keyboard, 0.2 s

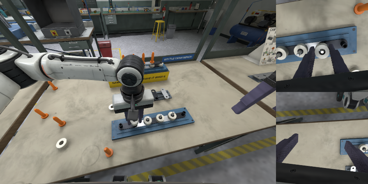R 390 252 164, 0 100 0, -100 0 0, 128. L -16 385 192, 0 100 0, -98 0 -20, 38. Base. Camera 450, 0 72 69, 100 0 0

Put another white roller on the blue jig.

L> f3 x10
